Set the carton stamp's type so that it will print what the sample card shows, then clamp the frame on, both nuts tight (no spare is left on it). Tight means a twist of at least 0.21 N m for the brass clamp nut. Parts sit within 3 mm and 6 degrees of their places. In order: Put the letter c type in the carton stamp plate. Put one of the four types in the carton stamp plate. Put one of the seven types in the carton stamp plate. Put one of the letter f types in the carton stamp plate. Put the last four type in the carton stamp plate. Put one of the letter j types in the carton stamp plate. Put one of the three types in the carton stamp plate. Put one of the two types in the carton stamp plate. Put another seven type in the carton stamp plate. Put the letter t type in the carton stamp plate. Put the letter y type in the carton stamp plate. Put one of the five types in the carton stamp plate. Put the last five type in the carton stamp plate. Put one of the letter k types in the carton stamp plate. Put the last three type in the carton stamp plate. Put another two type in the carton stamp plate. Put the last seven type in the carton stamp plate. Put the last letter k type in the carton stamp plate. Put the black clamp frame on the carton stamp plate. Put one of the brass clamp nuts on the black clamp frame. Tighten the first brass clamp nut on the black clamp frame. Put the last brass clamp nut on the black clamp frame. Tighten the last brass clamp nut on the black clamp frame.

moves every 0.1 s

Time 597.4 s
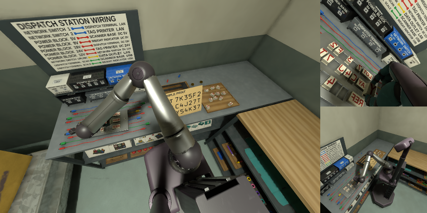C556 R413663328512598514478489597013t516527624i516564626m506545563r490543556l478542550e483567328

R483549492e465538497
R494530496
R498516498
hold
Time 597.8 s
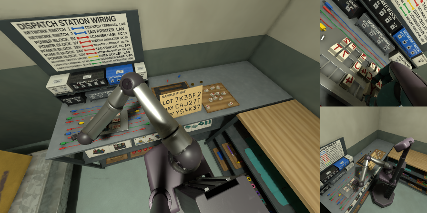C556 R409675326513598515479487597013t516527624i516564626m506545563r490543556l478542550e474576327

hold
hold
hold
R502504501
R502510502500500499500
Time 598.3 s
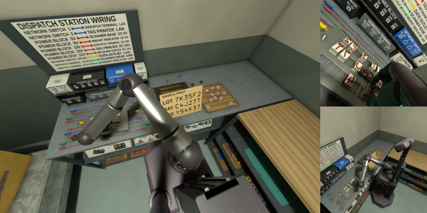C556 R408676326512598516479487597013t516527624i516564626m506545563r490543556l478542550e473577327

R502513502
R502513501
R502511500
R501508499
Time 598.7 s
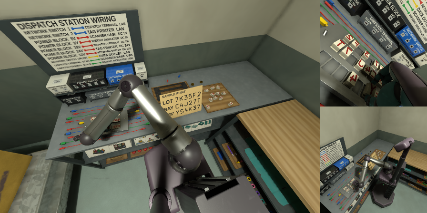C556 R409680327513598515479488597013t516527624i516564626m506545563r490543556l478542550e472579327

R499505496
R498503494
R499502495497500503500
R501503498493500506500
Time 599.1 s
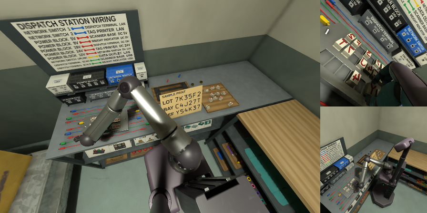C556 R408682326513598515479488597012t515528624i516565626m506545563r490543556l478542550e471580327

R504505501489499509500
R505507504486499511500t503515496e527501525
R504506503488499509500
hold
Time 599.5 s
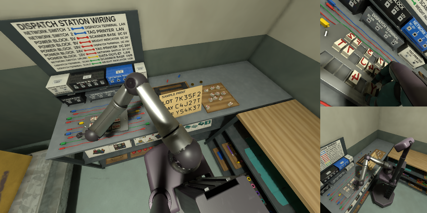C556 R408683326505600506479496598012t515528624i516565626m506545563r490543556l478542550e477580333

hold
hold
hold
hold
Re497497496
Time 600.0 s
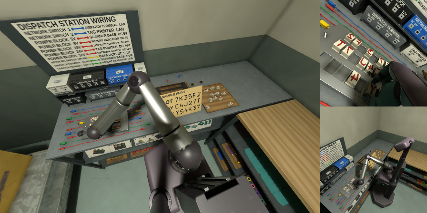C556 R408683327501600501479499598013t516528624i516565626m506545563r490543556l478542550e479580334

Re493486486
Re489476476
Re486471468
Re485471464
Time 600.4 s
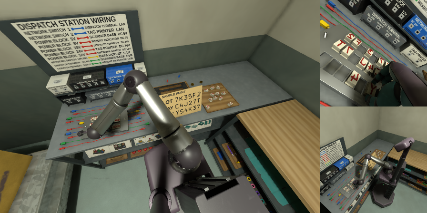C556 R408683327501600501479499598013t516527624i516565626m506545563r490543556l478542550e477574329

Rt502515496i502484495e485473463
Rt501507498i501493498e488480470
Rt500499500i500501500
R502502499t500497500i500503500
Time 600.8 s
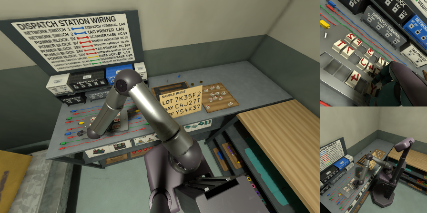C556 R408683327501600501479499598014t515527624i515565625m506545563r490543556l478542550e473567319

R502501499t500496500i500505500
R502492499t500491500i500510500m500500502r500498502l500499501
R502478499t500491500i500511500m500498507r500499504l501498505
R503459500t500494500m500498507l500498504
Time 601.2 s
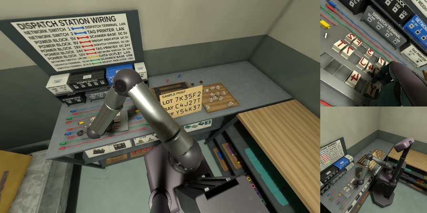C556 R409682327501600501479500598026t515519624i515575625m506545565r490541558l478541552e474565318

R505441500t500500501i500501500m500499508r500499506l500500504
R516431504t500502500i500498500l500499504
R531427508t500502500i500497500r500499505l501499504e555450487
R552425513500501500500m500500502r500500502e572444481
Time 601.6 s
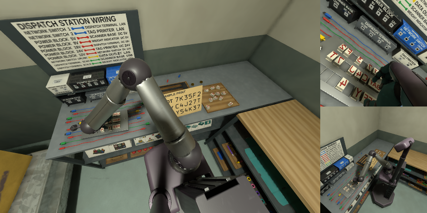C556 R412663328501600501479499598025t515519624i515575625m506544573r490540564l478539558e485552314

R570424517m500500501r500500502l501500502e586440469
R574431518l500500501e586445457
R568442517e575456451
R558454514e561467448
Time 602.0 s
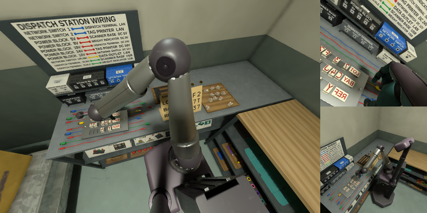C556 R432642333500600501480499598025t515519624i515574625m506543574r490540566l479539560e510535303

R552459513
R557457514
R566452516
R576452518
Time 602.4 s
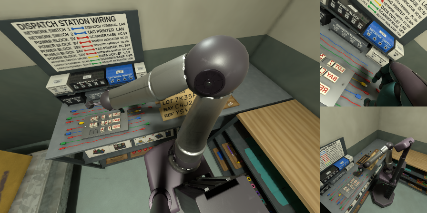C556 R446630337501600500480500598025t515519624i515574625m506543574r490540566l478539560e525527282

R584463520
R589476521500500501500
R593487521
R595493522
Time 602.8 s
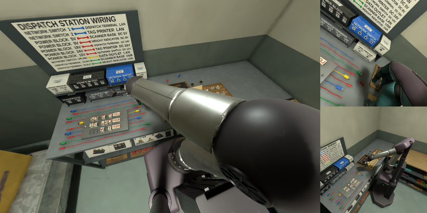C556 R475619344501600500480500598025t515519624i515574625m506543574r490540566l478539560e528528252

R596496522
R596499522
R595500523
R595502523500501499500
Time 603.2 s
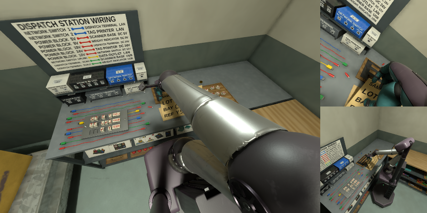C556 R503618350500600500480500598025t515519624i515574625m506543574r490540566l478539560e531530246

R596501525
R597501526
R598499526
R598499526
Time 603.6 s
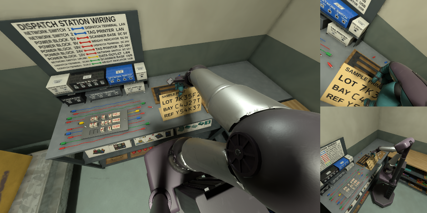C556 R532619357499600499481501598025t515519624i515574625m506543574r490540566l478539560e532528253

R597499524
R596500523501500499500
R596502522
R596508522e495510597
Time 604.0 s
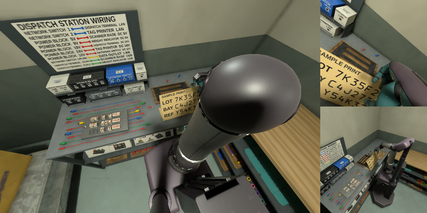C556 R561619364499600499481501598025t515519624i515574625m506543574r490540566l478539560e526527274

R596523522501500499500
R593540520
R585558518
R571568515
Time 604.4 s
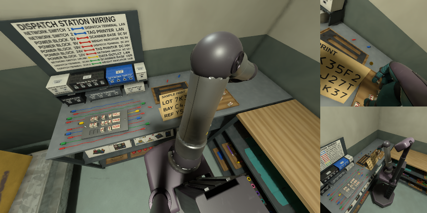C556 R589628371500600499481501598025t515519624i515574625m506543574r490540566l478539560e532534304

R551573509501501500500
R532574504e540539547
R515574500e532535537
R505573499e527534532
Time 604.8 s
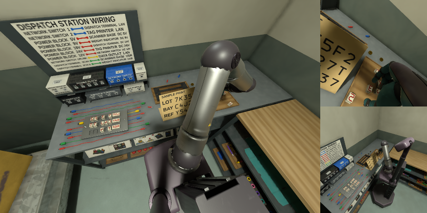C556 R602650373500600500481500598025t515519624i515574625m506543574r490540566l478539560e545546321

R500573498e526534529
R498568498
R498558498
R499543498
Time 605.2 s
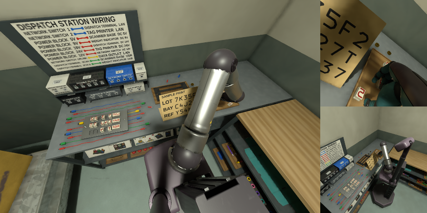C556 R603672373500600500482500598025t515519624i515574625m506543574r490540566l478539560e553556329

R499525499
R499512499
hold
hold
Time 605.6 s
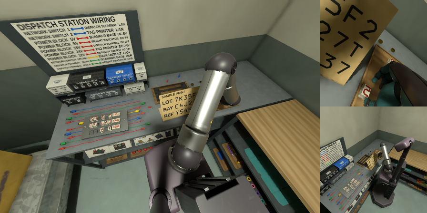C556 R602678373500600500482500598025t515519624i515574625m506543574r490540566l478539560e556560331

hold
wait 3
R498499499
hold
hold
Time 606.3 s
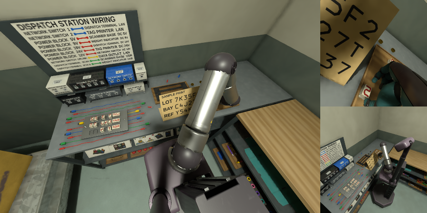C556 R602678373500600500482500598025t515519624i515574625m506543574r490540566l478539560e556560331

hold
hold
R500506499
R500513499
R500518499500500501500
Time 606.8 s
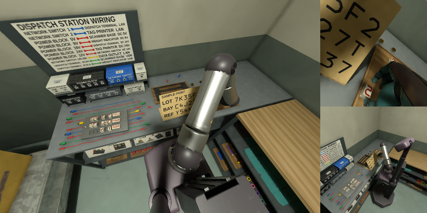C556 R602681373500600500482500598025t515519624i515574625m506543574r490540566l478539560e556561332

R500517500
R500512500
hold
hold
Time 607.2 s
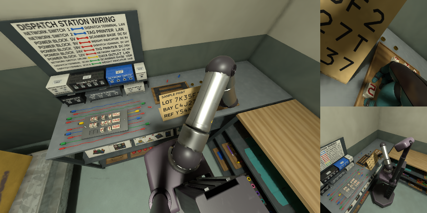C556 R602684373499600500482500598025t515519624i515574625m506543574r490540566l478539560e558564333

hold
hold
R499500499t500505500i500496500
hold
Ri500496500
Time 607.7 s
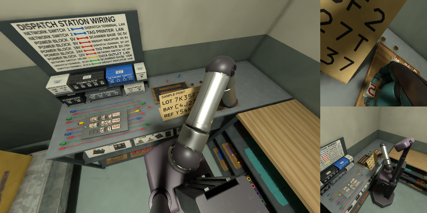C556 R602685373499600500482500598019t515523624i515571625m506543574r490540566l478539560e559564334

R499500499t500504500i500496500
Rt500504500i500496500
Rt500504500i500495500
Rt500504500i500495500
R499497499t500501500i500499500
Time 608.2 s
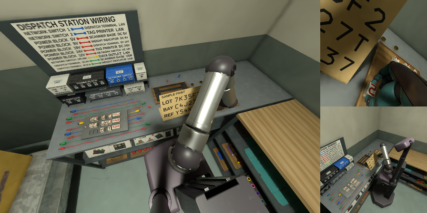C556 R602685373499600500482500598014t515527625i515567626m506543574r490540566l478539560e559564334

R499486498t501507498i501493498m500500499r500500499l500500499
R499471498t501514496i502487496m500500497r500500497l501500497
R497452498t501517495i502484495e479471484
R493437498m500500497r500500497l501501497e471463478
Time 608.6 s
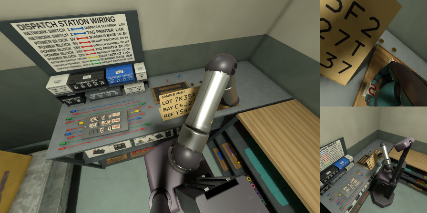C556 R602679373499600500482500598012t515528624i516566625m506544572r490540564l479539557e556560331

R479428497t501517495i502484495m500500497r500500497l501501497e460455469
R463424494501500499500m500500497r500500497e452448458
R441423491m500500497r500500497l500500498e442443443
R423424488501500499500e437442426
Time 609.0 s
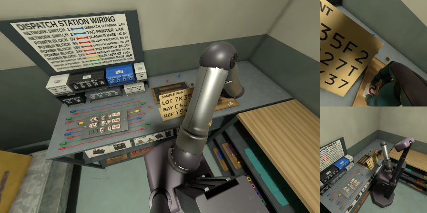C556 R593656372500600501482499598011t515528624i515566625m507544568r490540560l479540554e542545320

R411425486501499499500m500500497r500501497l500500498
R405425486502499499500
R407428486502499499500m500500497l500501498
R410432487502500499500m500501498r499501498
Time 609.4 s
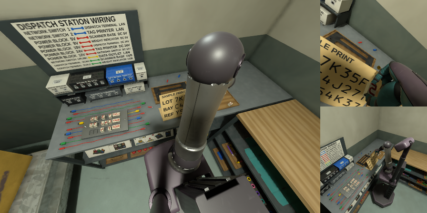C556 R566633369502600502481498598011t515528624i515566625m507544565r490541558l479540552e526529290

R412447487502500499500
R412464487502500499500
R409480487503500499500t502516495m500501499r500502499l500501500
R406489489503500498500
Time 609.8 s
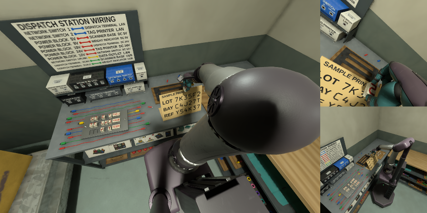C556 R539620366503600503481497598012t515528624i515566625m507545563r490542556l478541551e530527262

R404494489
R404497488502499499500
R404499487502500499500
R404500486502500499500
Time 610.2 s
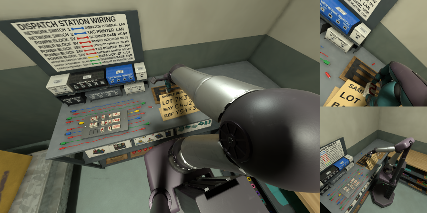C556 R510619363506600506480496598012t515528624i515566625m507545563r490543556l478542551e531527257

R403500487503500499500
R402499487
R402498487503500500500
R403497486
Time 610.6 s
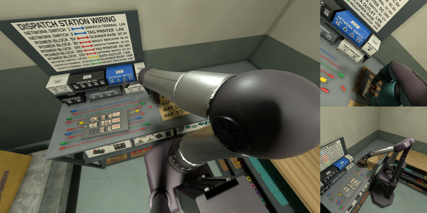C556 R480619360508599508480494598012t515528624i515566625m507545563r490543556l478542551e528527265

R404498486503500500500
R404500486
R404511486503500499500
R404526486
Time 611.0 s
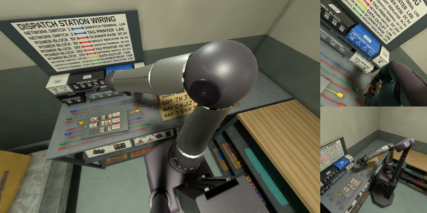C556 R451619356509599510480492598012t515528624i515566625m507545563r490543556l478542551e521528283

R404544487502500499500
R404559488502499499500
R404568488503499499500
R405573488
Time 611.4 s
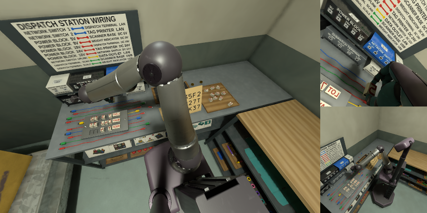C556 R421634353511599512479491597012t515528624i515566625m507545563r490543556l478542551e498539303

R407575487503500499500e407573526
R411576487
R425576488
R441575491502499500500
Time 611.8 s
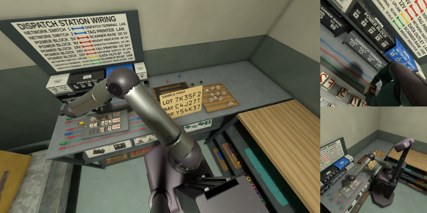C556 R396654350512598513480489597012t515528624i515566625m507545563r490543556l478542551e471561310

R462565494
R478551496
R491532498
R497517499
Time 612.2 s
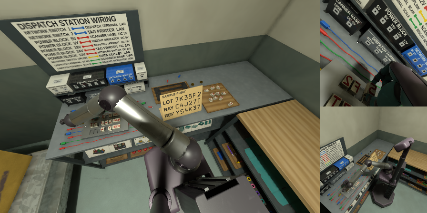C556 R383675348513598515479488597012t515528624i515566625m507545563r490543556l478542551e459577309

hold
hold
hold
hold
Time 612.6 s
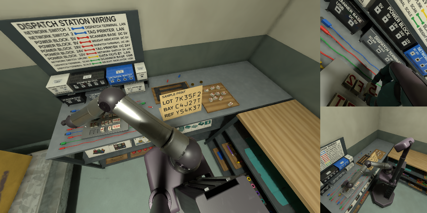C556 R383677348512598515479488597012t515528624i515566625m507545563r490543556l478542551e458578309

hold
hold
R502498500
R503498500
hold
R503499500
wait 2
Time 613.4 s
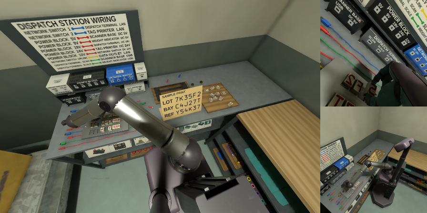C556 R383677349512598515479488597012t515528624i515566625m507545563r490543556l478542551e459578309

hold
R502503499501501500500e498506502
R502507498502501501500
R502510498
R501510499
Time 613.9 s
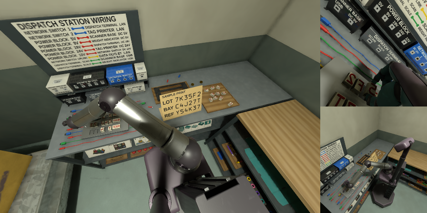C556 R384679348512598516479487597012t515528624i515566625m507545563r490543556l478542551e458579309

R501508499
R501506499
R499504496
R498502495
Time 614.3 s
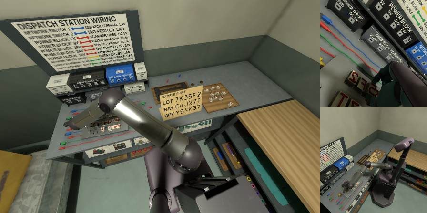C556 R383681348511598516479486597012t515528624i515566625m507545563r490543556l478542551e457581309

R499502496496500503500
R501503498493500506500
R504505501488500509500
R505506504486500511500t502514497i502482495
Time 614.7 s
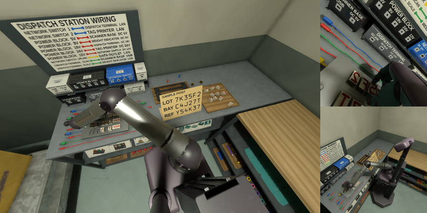C556 R383682348508599513480489597012t515530623i515567625m507545563r490543556l478542551e459580311

R505505503488500509500
hold
hold
hold
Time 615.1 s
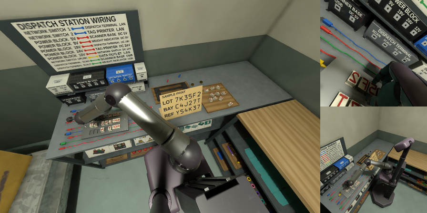C556 R383683349499600501481498598012t515529624i515567625m507545563r490543556l478542551e462578315

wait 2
Rt501507498i501491498
R501499499t500501500i500499500
Rt500498500i500502500
R501497499t500496500i500504500
R501486499t500491500i500507500m500499503r500499502l500499501
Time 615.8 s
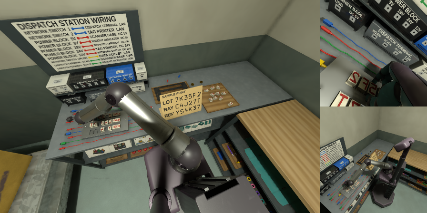C556 R383683348499600501481499598015t514528624i514569626m507545563r490543556l478542551e463578315

R502472499t501490500i501507500m500499506r500496503l500499503
R503454499t500494500i500503500r500499505e515476500
R507440498500501500500t500498500m500500506r500499503l501498506
R520432496500503500500i500499500m500500505r500501505l501500503
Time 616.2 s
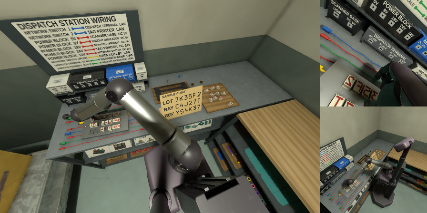C556 R384673348499600501481499598026t515519624i515575626m507544569r490541560l478540555e466572315

R537428493500506500500i500499500m500499505l500500503
R560430492500510500500r500501503l500500502
R577435491500513500500r500500502l501499503e561437484
R591451491500515500500l501500501
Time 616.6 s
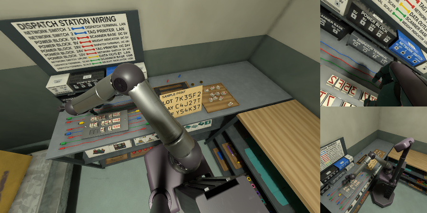C556 R397651346498600501489498599025t515519624i515575626m507543574r490541564l478539559e480554311

R597468492500515499500r500499501l500500501
R600483492499515499500r500499501
R601493493499515499500
R601498495499515499500
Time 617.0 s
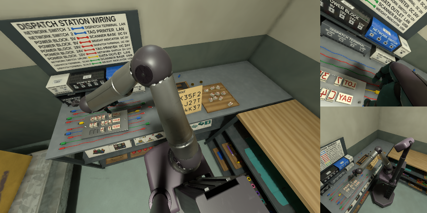C556 R426643344498600501504499600025t515519624i515575626m507543574r490540566l478539560e498539303

R602501497499515499500
R602500500500514499500
R602498502500513499500
R602498503500513499500
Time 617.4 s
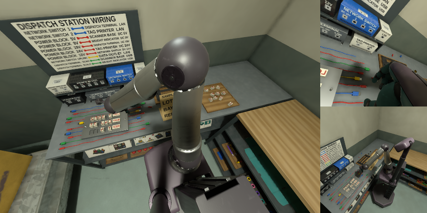C556 R452643343499600501517499598025t515519624i515575626m507543574r490540566l478539560e513530291

R602499504499512500500
R600500506499512500500
R598501508499511500500
R596502511500511499500
